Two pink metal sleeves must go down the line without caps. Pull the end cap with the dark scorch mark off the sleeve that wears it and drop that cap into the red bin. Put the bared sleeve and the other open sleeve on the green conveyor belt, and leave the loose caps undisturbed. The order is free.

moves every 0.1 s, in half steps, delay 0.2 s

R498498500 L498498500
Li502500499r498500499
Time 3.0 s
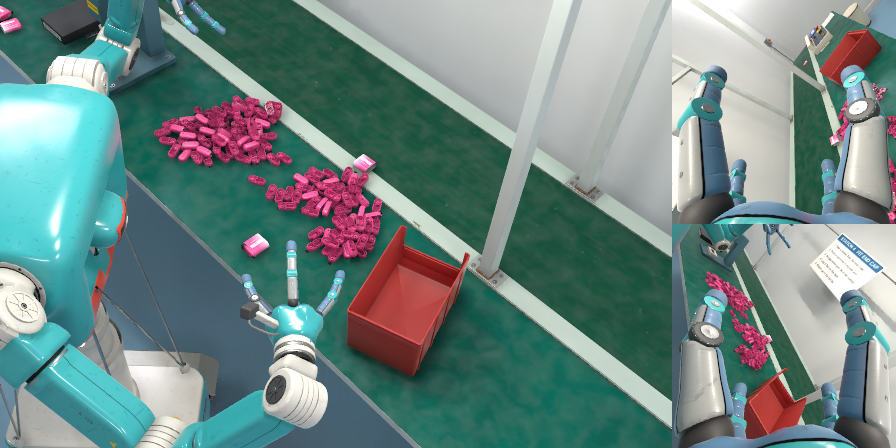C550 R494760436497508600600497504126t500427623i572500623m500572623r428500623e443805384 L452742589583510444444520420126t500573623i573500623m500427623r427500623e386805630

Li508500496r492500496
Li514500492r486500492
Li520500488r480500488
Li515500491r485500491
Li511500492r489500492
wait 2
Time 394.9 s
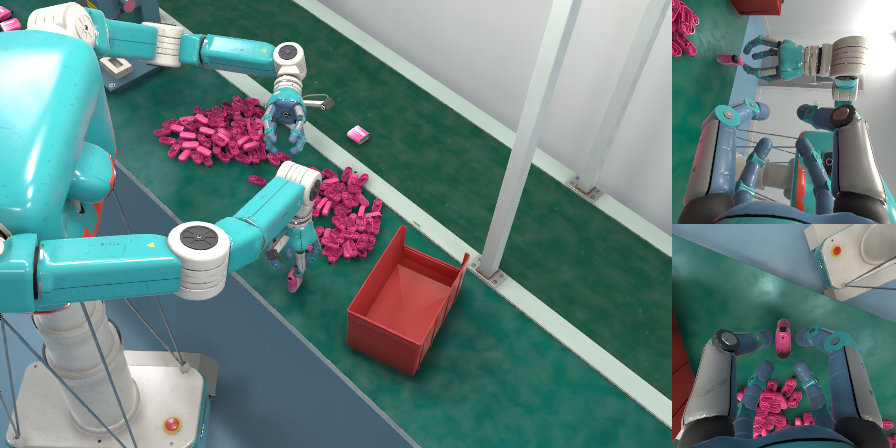C550 R492824491496599490469508595034t500476623i523500623m500524623r477500623e457750438 L486794546496516401569429486039t500526623i527500623m500473623r473500623e417786613

Rt500506500i494500500m500495500r506500500
Rt500506500i494500500m500495500r506500500
Rt500505500i494500500m500495500r506500500
Rt500506500i494500500m500495500r506500500
Rt500506500i494500500m500494500r506500500
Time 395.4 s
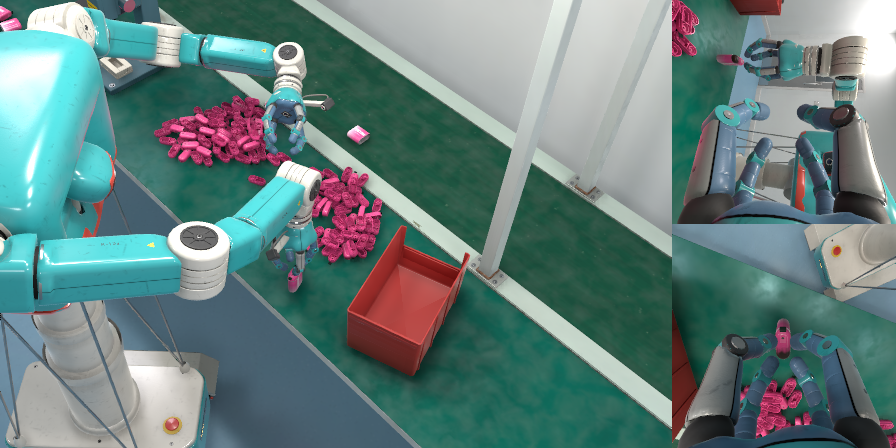C550 R492824491496599490469508595021t500483623i516500624m500517623r484500624e457750438 L486794546496516401569429486039t500526623i527500623m500473623r473500623e417786613

Rt500506500i494500500m500494500r506500500
Rt500506499i494500499m500494499r507500499
Rt500506499i493500499m500494499r506500499
Rt500506499m500494499r505500499
Rm500494500
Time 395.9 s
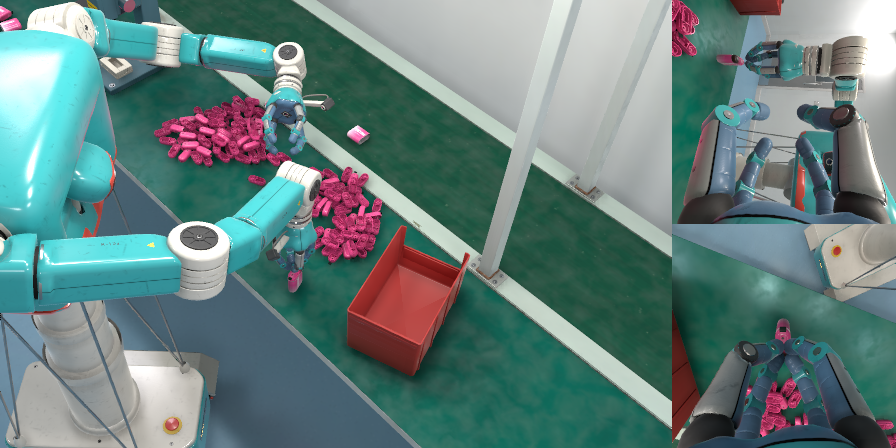C550 R492824491496599490469508595005t500491624i509500624m500510624r492500624e457750438 L486794546496516401569429486039t500526623i527500623m500473623r473500623e417786613

R499498498505500497500t500505497i492500496m500493497r509500496
R499498496512500495500t500515490i478500485m500479486r523500485
R496498493517500492500t500525482i465500471m500467471r535500470
R494500490522500487500t500530474i460500458m500461459r541500457
R493502488529500485500t500530475i461500459m500462461
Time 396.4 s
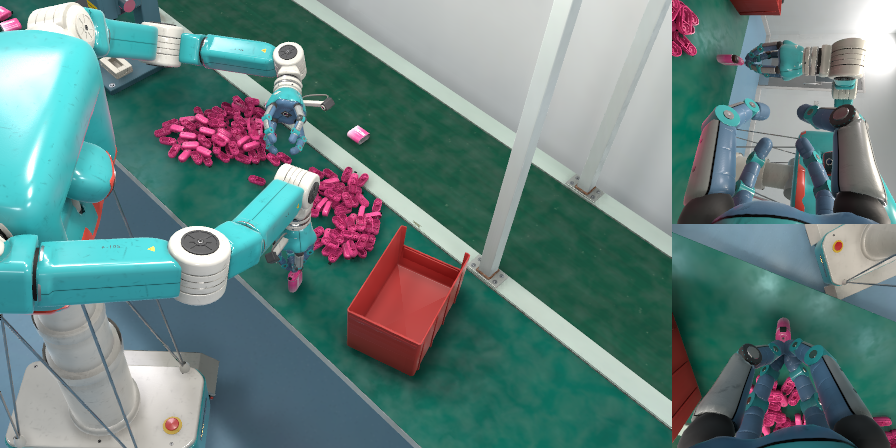C550 R492825491498600494469505595000t500493624i506500624m500507624r494500625e457750435 L486794546496516401569429486039t500526623i527500623m500473623r473500623e417786613

R493502486531500486500r540500458
R493502486529500485500
R495500488526500486500
R494500490523500490500
R494500492519500491500e493504459
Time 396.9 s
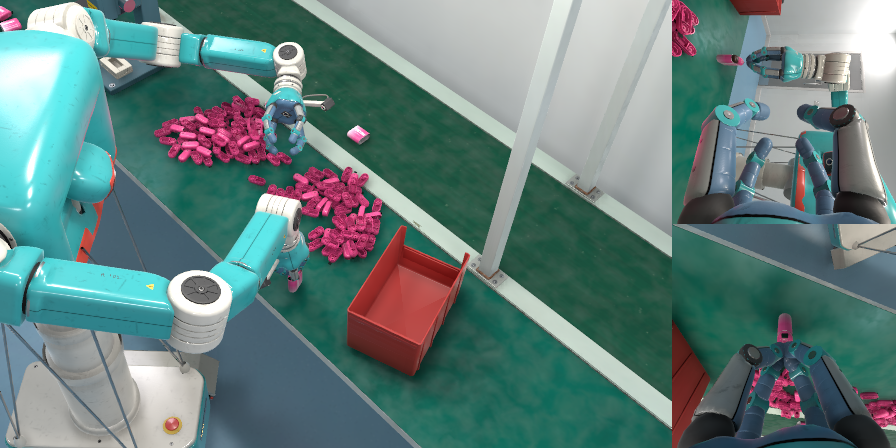C550 R491826488511598519469485594000t500495623i505500623m500505623r495500624e458752414 L486794546496516401569429486039t500526623i527500623m500473623r473500623e417786613

R495498495512500495500e496502476
hold
hold
hold
R500500500
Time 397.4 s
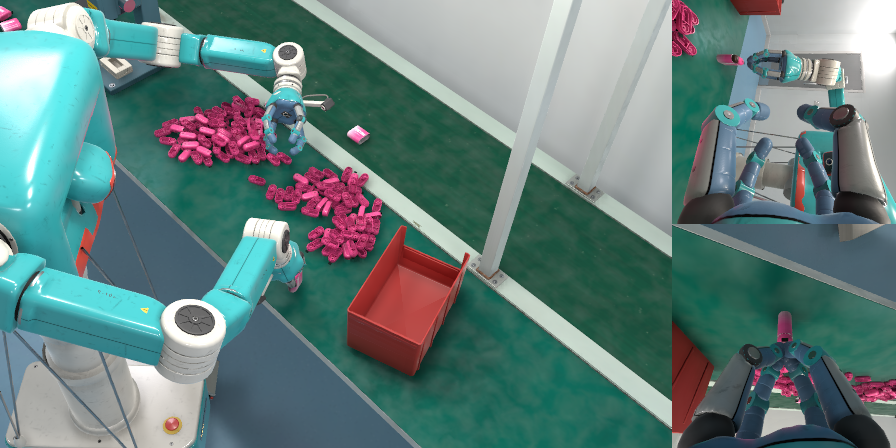C550 R490827487517593533467474591000t500495623i505500623m500505623r495500624e456754405 L486795546496516401569429486039t500526623i527500623m500473623r473500623e417786613

R500504500
R498504499
R498504499501500498500
hold
hold
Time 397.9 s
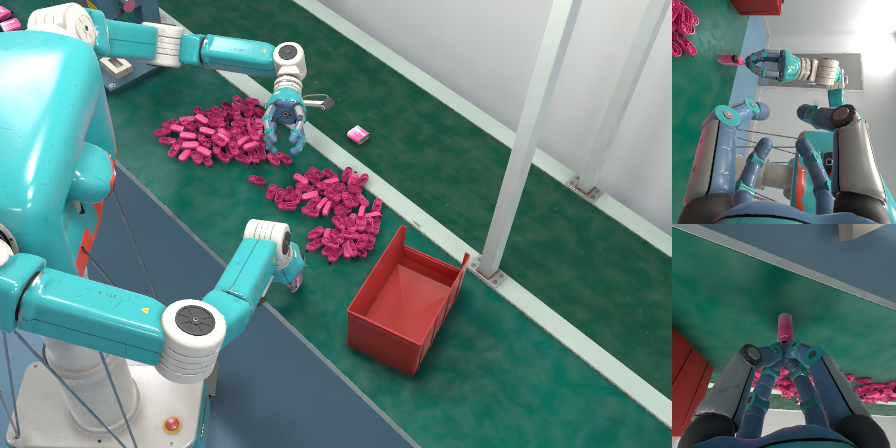C550 R490828487517593533467474591000t500495623i505500623m500505623r495500624e456755405 L486794546496516401569429486039t500526623i527500623m500473623r473500623e417786613

hold
R498498501
R498500499
R498500499
hold
hold
